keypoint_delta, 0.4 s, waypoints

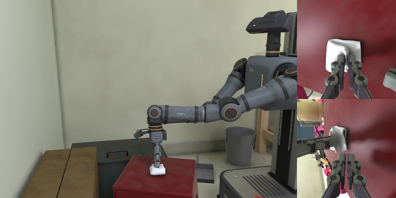R 40 533 1198, 4 54 -84, -3 84 54, 2. L 29 534 1113, 2 98 -17, -13 17 98, 6. Camera 1007, 0 21 98, 100 2 0

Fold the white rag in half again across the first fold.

R500500500500496497500504502 L499490507499502517503496484
